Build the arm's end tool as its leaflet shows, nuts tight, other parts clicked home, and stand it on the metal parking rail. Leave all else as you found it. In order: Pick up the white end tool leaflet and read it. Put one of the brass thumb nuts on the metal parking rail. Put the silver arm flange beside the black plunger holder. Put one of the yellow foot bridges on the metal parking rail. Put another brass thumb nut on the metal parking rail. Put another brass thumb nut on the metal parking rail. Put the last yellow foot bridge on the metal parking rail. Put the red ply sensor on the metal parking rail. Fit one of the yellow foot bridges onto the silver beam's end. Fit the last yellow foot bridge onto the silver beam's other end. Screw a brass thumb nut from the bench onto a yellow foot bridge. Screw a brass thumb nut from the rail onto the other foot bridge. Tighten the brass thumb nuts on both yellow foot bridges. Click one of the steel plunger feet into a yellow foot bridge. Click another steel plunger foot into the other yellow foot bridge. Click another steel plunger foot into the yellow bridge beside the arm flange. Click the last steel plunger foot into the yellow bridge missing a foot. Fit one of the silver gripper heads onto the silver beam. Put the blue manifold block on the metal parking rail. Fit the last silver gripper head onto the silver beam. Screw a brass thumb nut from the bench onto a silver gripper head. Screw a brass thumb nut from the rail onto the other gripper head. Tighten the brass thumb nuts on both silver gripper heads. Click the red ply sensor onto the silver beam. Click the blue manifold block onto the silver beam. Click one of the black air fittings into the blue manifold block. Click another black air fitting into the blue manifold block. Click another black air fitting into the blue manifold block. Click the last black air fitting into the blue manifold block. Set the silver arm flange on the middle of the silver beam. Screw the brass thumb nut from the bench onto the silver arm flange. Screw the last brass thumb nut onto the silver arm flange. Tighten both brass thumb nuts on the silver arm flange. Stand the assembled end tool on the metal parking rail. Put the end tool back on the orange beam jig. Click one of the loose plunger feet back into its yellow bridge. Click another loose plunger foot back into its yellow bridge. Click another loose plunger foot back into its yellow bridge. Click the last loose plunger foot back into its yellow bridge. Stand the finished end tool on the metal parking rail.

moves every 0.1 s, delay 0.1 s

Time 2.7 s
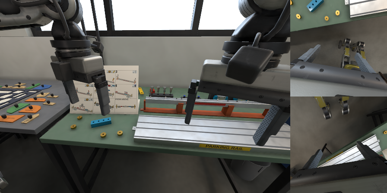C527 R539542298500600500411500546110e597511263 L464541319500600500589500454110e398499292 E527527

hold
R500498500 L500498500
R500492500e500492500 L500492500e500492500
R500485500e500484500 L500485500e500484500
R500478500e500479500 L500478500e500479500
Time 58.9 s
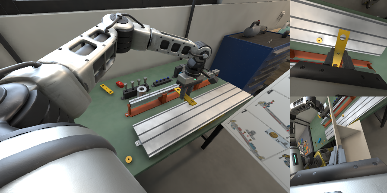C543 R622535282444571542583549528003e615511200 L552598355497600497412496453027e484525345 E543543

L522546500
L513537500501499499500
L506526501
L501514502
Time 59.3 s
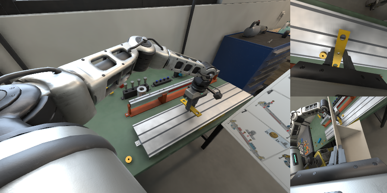C543 R622535282444571542583549528003e615511199 L561617354497600497412496452027e497538340 E543543

L500507501
hold
hold
L500504501500500500515
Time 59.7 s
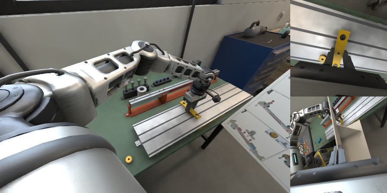C543 R622535282444571542583549528003e615511200 L562620355498600497413497452027e498540339 E543543

hold
hold
hold
hold
L499496500
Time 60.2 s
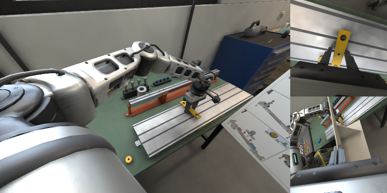C543 R622535282444571542583549528003e615511199 L562621355498600497412497452042e498540339 E543543

L499490500500501500500
L499481499500503500500
L496474496499505499504
L486473488497510499500
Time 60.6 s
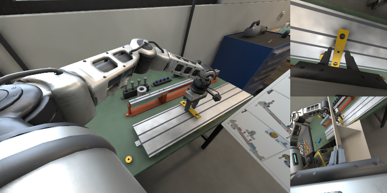C543 R622535282444571542583549528003e615511199 L562617354498600497412497453042e497538340 E543543

L474478480496515499500
L462487470495519499500
L454495463494520499500
L450500460493521499500
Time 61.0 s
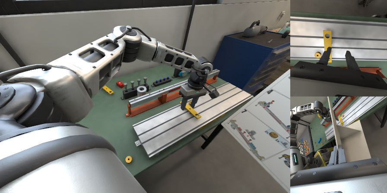C543 R622535282444571542583549528003e615511199 L552608346499600493404497472046e484531345 E543543

L448501459493521500500e458494506
L448500459494522500500
L448500459494522501500
L447500459493521502500
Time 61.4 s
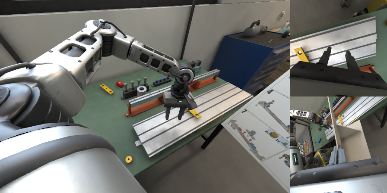C543 R622534282444571542583549528003e615511200 L530607329497599485400497503046e465528348 E543543

L447501460493521502500
L447501459494521502500
L447501459494522503500e475502496
L448501461494522504500e479503496
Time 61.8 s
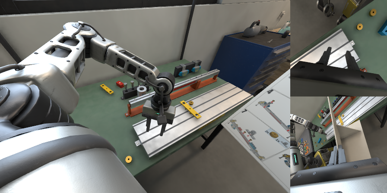C543 R622534282444571542583549528003e615511200 L508607312489597479406497534046e450530347 E543543

L452505464494521504500e484506497
L461515472495520503500e495510499
L473524481496518503500e507514501
L485526490497514503500e512518502
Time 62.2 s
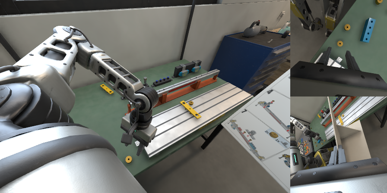C543 R622535282444571542583549528003e615511200 L489610297478595477421497562046e444532346 E543543

L495521497498509502500e511517501
L499512500499505501500e505512500
L500504500
hold
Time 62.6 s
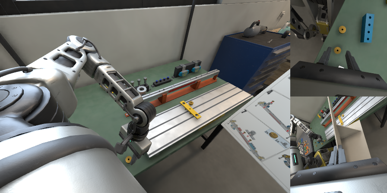C543 R622535282444571542583549528003e615511199 L485619294471593477432497573046e448539347 E543543

hold
L500503500
L500507500
L500513501
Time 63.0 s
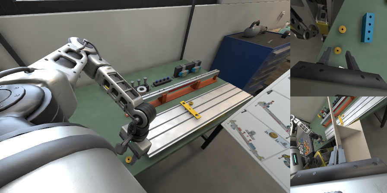C543 R622535282444571542583549528003e615511199 L485620294471593478432497573046e448539347 E543543

L500516501
L500515500
L500512500
L500508500
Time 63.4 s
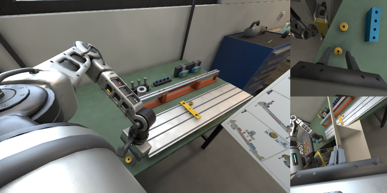C543 R622535282444571542583549528003e615511199 L485626295471593477432497573046e449543347 E543543

L500504500
hold
L500502500500499500460
L500502500500499500460
